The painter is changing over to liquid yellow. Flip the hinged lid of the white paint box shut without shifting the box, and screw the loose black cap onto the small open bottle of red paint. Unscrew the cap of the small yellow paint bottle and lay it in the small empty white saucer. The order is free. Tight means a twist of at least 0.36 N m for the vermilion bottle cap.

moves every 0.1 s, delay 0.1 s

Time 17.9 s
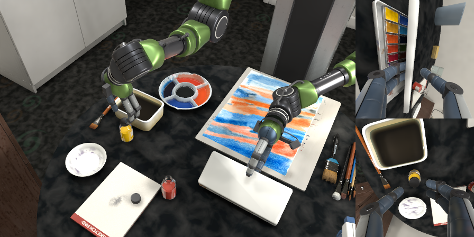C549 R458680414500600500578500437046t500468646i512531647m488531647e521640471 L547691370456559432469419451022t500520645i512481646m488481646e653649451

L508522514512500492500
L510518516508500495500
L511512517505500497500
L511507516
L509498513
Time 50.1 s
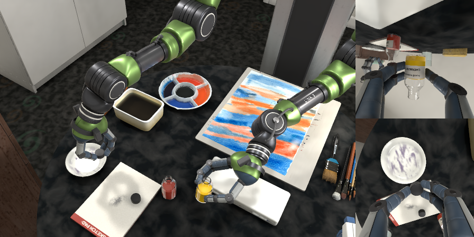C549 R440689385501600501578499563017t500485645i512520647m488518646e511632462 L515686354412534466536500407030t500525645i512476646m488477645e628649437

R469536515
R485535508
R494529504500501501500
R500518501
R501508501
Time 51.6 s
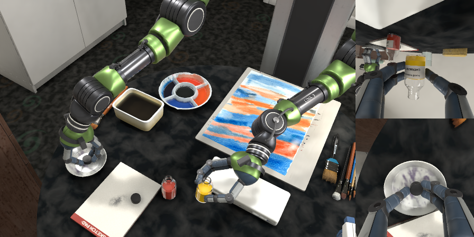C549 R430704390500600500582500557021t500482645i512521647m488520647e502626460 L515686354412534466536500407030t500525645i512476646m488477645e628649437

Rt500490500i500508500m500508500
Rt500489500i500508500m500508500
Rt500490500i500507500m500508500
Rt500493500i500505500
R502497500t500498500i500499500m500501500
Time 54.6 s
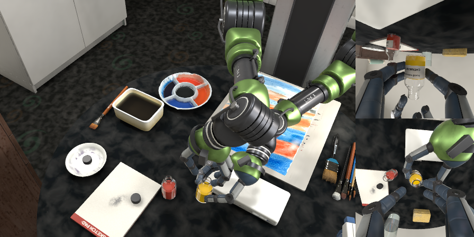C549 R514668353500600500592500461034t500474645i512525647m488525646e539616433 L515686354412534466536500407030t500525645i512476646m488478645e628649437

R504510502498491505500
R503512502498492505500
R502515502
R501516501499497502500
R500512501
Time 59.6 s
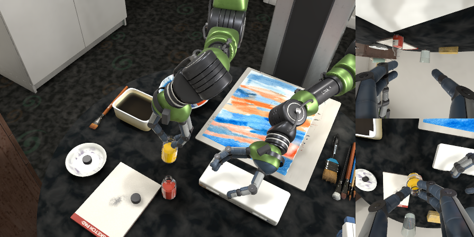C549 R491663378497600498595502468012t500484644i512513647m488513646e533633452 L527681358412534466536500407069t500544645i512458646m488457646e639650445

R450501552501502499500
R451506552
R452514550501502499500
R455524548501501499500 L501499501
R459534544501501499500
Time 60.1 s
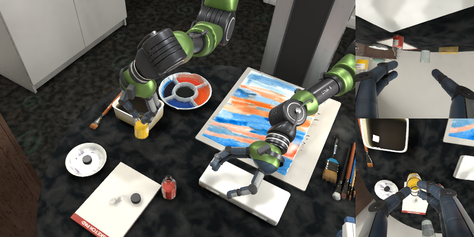C549 R471665399498600499594501466012t500484644i512513647m488513646e527639465 L527681358412534466536500407069t500544645i512458646m488457646e639650445

R464542539501501499500
R470545532
R477545525500502500500
R485540517500501500500
R492533510
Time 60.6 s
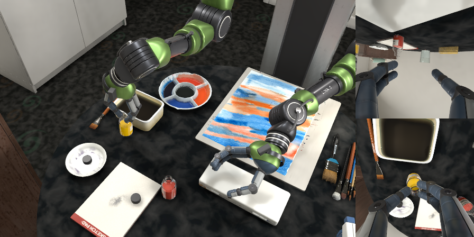C549 R458682413500600500594500465012t500484644i512513647m488513646e525643475 L527681359412534466536500407069t500544645i512458646m488457646e639650445

R497522505
R500512502
hold
hold
hold
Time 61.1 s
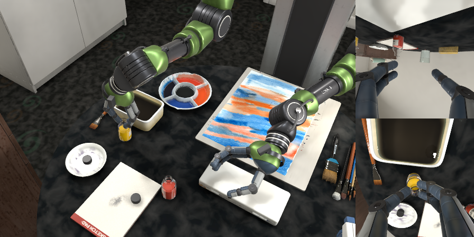C549 R457690415500600500593500464012t500484644i512513647m488513646e525644477 L527681359412534466536500407069t500544645i512458646m488457646e639650445

hold
R501500501t500509496i500491496m500493497
Rt500503499i500497499m500497499
Rt500499500i500501500m500501500
Rt500498500i500502500m500502500
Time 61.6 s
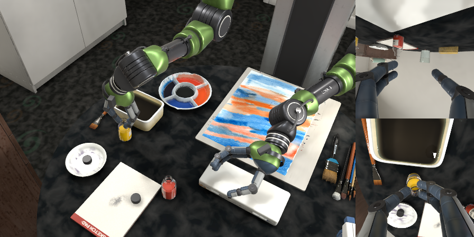C549 R457690415500600500593500464013t500483644i512513647m488513646e525644477 L527681359412534466536500407069t500544645i512458646m488457646e639650445

Rt500497500i500504500m500504500
Rt500496500i500504500m500504500
Rt500487500i500514500m500513500
Rt500489501i500512500
hold
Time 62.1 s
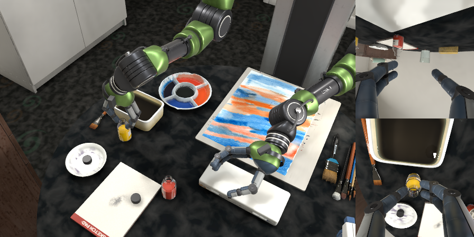C549 R457690415500600500593500464030t500474645i512522647m488521646e525644477 L527681359412534466536500407069t500544645i512458646m488457646e639650445

Rt500499500
R501497499t500501500
R505484494496501503500
R512471486492503507500
R525471470484506511500
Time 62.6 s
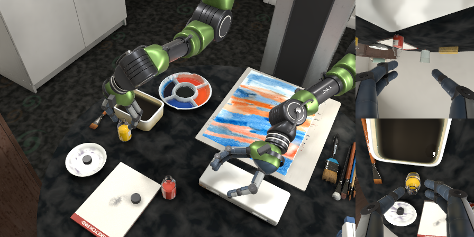C549 R457688414499600498593501464040t500471645i512528647m488528646e525644477 L527681359412534466536500407069t500544645i512458646m488457646e639650445

R537478454478508514500
R545488442478509511500
R548493435482509505500
R548496432492510497500
R547497431502510491500 L500500500
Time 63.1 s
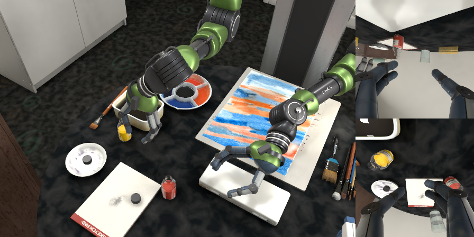C549 R472681393483595474588503453040t500471645i512528647m488528646e532645477 L527681359412534466536500407069t500544645i512458646m488457646e639650445

R543497435511509488500
R539497442517508486500
R532496454519507488500
R525495465517505490500
R516496480511503494500
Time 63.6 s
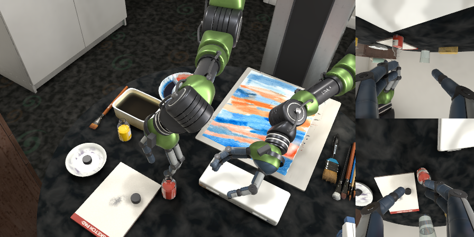C549 R488681368496600493582499442040t500471645i512528647m488528646e529629448 L527681358412534466536500407069t500544645i512458646m488457646e639650445

R508497492506501497500
hold
hold
hold
hold
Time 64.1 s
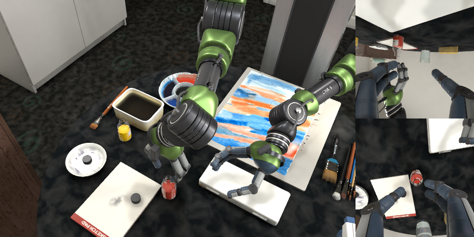C549 R491680365500600500581500441040t500471645i512528647m488528646e528619438 L527681359412534466536500407069t500544645i512458646m488457646e639650445

R501507500
R502514501
R502521501
R502522501
R501519501
R501515501
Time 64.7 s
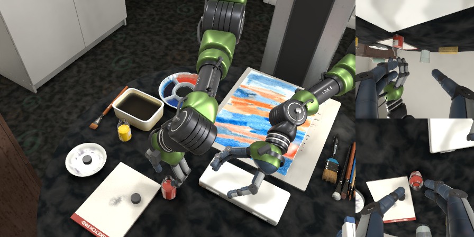C549 R491686365500600500581500441040t500471645i512528647m488528646e528619437 L527681358412534466536500407069t500544645i512458646m488457646e639650445

R501509501
hold
hold
R500500502
hold
hold
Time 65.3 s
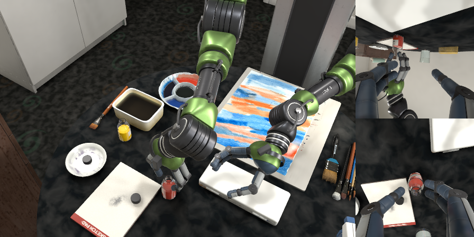C549 R491690365500600500581500441040t500471645i512528647m488528646e528618436 L527681358412534466536500407069t500544645i512458646m488457646e639650445

hold
Rt500504500i500495500m500496500
Rt500505500i500494500
Rm500496500
Rt500505500i500494499m500496500
Rt500505500i500494499m500496500
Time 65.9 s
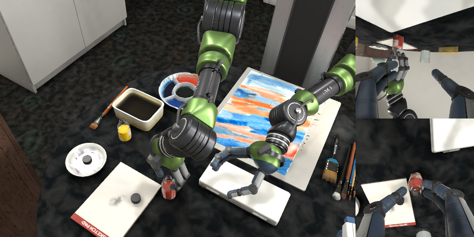C549 R491690365500600500581500441031t500475645i512523647m488524646e528618436 L527681358412534466536500407069t500544645i512458646m488457646e639650445

Ri500495500m500496500
Rt500505500i500496500m500496500
Rt500505500i500496500m500496500
Ri500495500m500496500
Rt500505500m500496500
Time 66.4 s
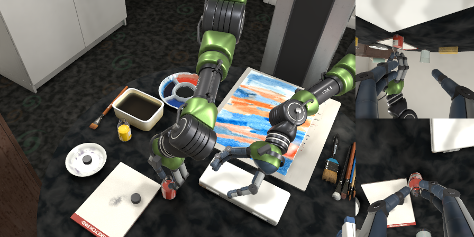C549 R491690365500600500581500441018t500483645i512516646m488519646e528618436 L527681358412534466536500407069t500544645i512458646m488457646e639650445

Rt500505500i500495500m500496500
Rt500499500i500501500m500496500
Rt500504498i500495498m500496499
Rt500510495i500491496m500493497
Rt500514494i500489496m500492496
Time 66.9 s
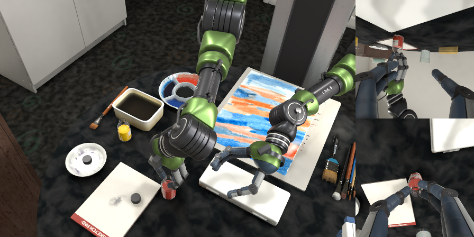C549 R491690365500600500581500441014t500484645i512514647m488516647e528618436 L527681358412534466536500407069t500544645i512458646m488457646e639650445

Rt500510496i500492497m500494497
Rm500493498
hold
hold
R501490501
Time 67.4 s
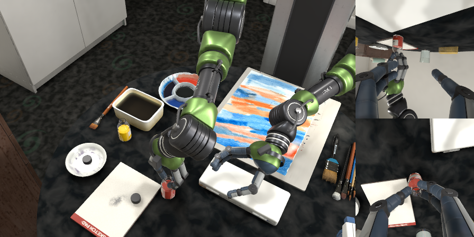C549 R491690365500600500581500441012t500486645i512514646m488516646e528618436 L527681358412534466536500407069t500544645i512458646m488457646e639650445

R503482500
R512474495500501500500
R522471490
R534472484500502500500t500510496i500491497m500491497
R541476481t500512495i500490496m500490496
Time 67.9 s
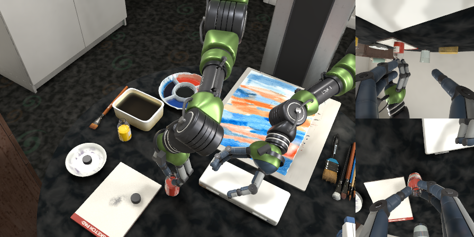C549 R495682363500600500580500440012t500486645i512514646m488516646e529618436 L527681358412534466536500407069t500544645i512458646m488457646e639650445

R542481481t500513495i500489496m500489496
R538484483500501500500
R531487487
R524490490
R515493494500501499500
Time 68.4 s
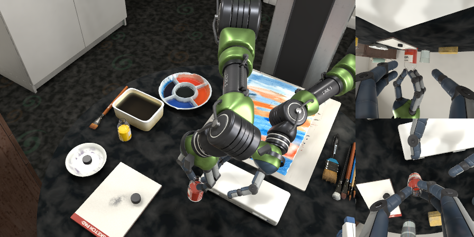C549 R510676355500600500579500439011t500486644i512514646m488516646e536612430 L527681358412534466536500407069t500544645i512458646m488457646e639650445

hold
hold
R501498501
hold
hold
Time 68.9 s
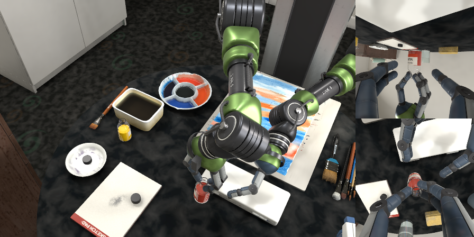C549 R513675354501600500579500438011t500486644i512514646m488516646e537610428 L527681358412534466536500407069t500544645i512458646m488457646e639650445

L489504497
L479508493
L472510490
L472510490
L476508491
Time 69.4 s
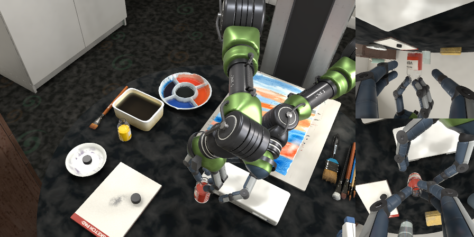C549 R513675354501600500579500438011t500486644i512514646m488516646e537610428 L521684356412534466536500407069t500544645i512458646m488457646e634650441

L481506494
L489503497
L494501499
hold
hold
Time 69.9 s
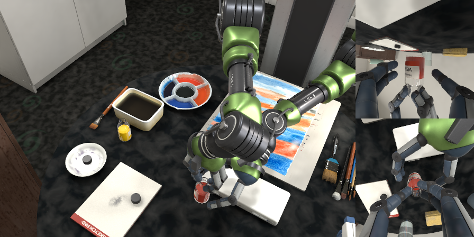C549 R513675354501600500579500438011t500486644i512514646m488516646e537610428 L515686354412534466536500407069t500544645i512458646m488457646e627649437

hold
Lt500495500i500504500m500505500
Li500505500
Lt500495500
Lt500495500i500505500m500505500
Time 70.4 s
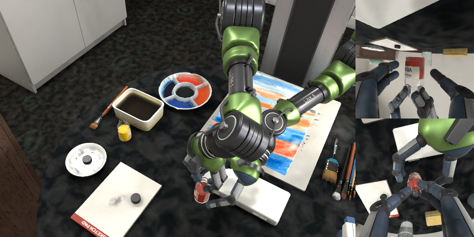C549 R513675354501600500579500438011t500486644i512514646m488516646e537610428 L514686354412534466536500407064t500541645i512460646m488460646e627649437

Lt500495500i500505500m500505500
Lt500495500i500505500
Lt500495500i500505500m500505500
Lt500495500i500505500
Rt500512495m500488495 Lt500495500i500505500m500504500
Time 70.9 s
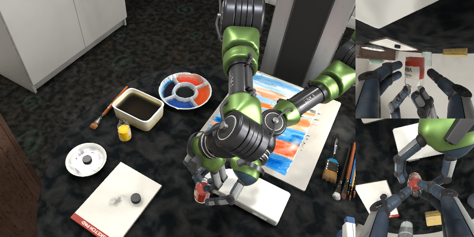C549 R513675354501600500579500438011t500486644i512514646m488516646e537610428 L514686354412534466536500407049t500534645i512467646m488467646e627649437

Lt500495500i500505500m500504500
Lt500495500i500505500m500504500
Lt500495500i500505500m500504500
Lt500495500i500505500m500504500
Lt500501500i500505500m500504500
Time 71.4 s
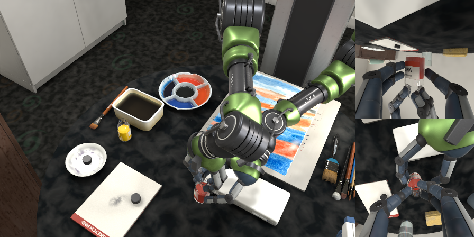C549 R513675354501600500579500438011t500486644i512514646m488515646e537610428 L514686354412534466536500407037t500527645i512474647m488472646e627649437

Lt500501500i500499500m500504501
Li500499500m500504501
Lm500504501
Lt500486496i500512497m500509497
Lt500472488i500523492m500520492
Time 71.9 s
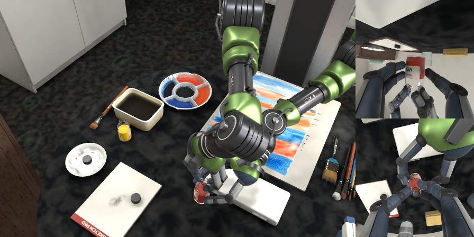C549 R513675354501600500579500438011t500486644i512513646m488515646e537610428 L514686354412534466536500407036t500528646i512474647m488475647e627649437

Lt500462480i500531487m500529487
Lt500464482i500529488
Rt500506498i500494498m500494498 Lt500465482i500530488m500529487
Rt500501500i500500501m500499500
Rt500499500i500502500m500502500
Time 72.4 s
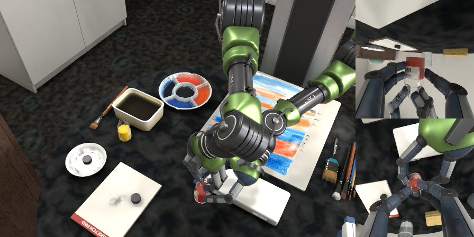C549 R513675354501600500579500438012t500485645i512513646m488516646e537610428 L514686354412534467536500407031t500524644i512476646m488476646e627649437

Rt500498500i500503500m500503500
Rt500497499i500504499m500504499
Rt500492500i500510500m500508500
R500500502t500486500i500515500m500512500
Rt500488501i500512500m500510501
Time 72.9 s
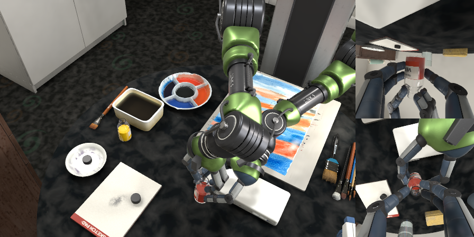C549 R513675354501600500579500438025t500479645i512520646m488522646e537610428 L514686354412534466536500407031t500524644i512476646m488476646e627649437

Ri500507500
hold
R500496501500498501500
R500492501500494501500t500499500
R500488501499490500500
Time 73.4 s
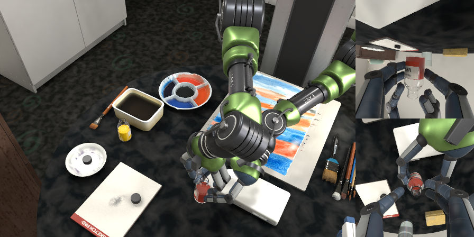C549 R513674354500600500579500439043t500470645i512530647m488530647e537610428 L514686354412534466536500407031t500524644i512476646m488476646e627649437

R500486502500487500500
R499485502500487500500
R500486501500488500500 Lt500466484m500530487
R500490502500491500500
R500494502
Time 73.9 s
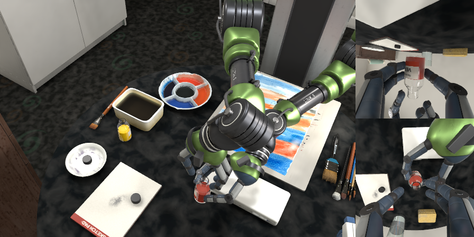C549 R513669353500600500588500453044t500469645i512530647m488530647e538614431 L514686354412534466536500407031t500524644i512476646m488476646e627649437

hold
R500498501
hold
hold
R493499502495494501500
R484500503490487503500
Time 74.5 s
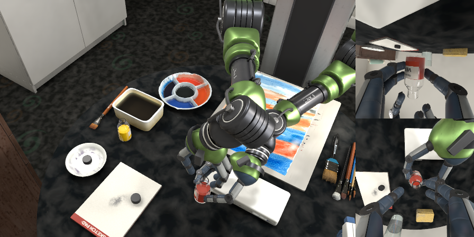C549 R513668354500600500590500456044t500469645i512530647m488530647e538615432 L514686354412534466536500407031t500524644i512476646m488476646e627649437

R474507506485478506500
R468514507482472509500
R463520508482468513500
R461524507484466515500
R459529507489464516500
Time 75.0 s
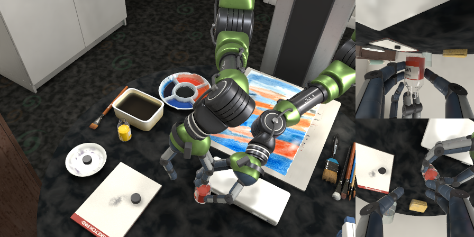C549 R501672355494597479599504488044t500469645i512530646m488530647e537629447 L514686354412534466536500407031t500524644i512476646m488476646e627649437

R458528506495463516500
R457528505502462514500
R456528504509462511500
R457527503514463507500 Lt500467484i500531487m500531486
R459525502518465503500
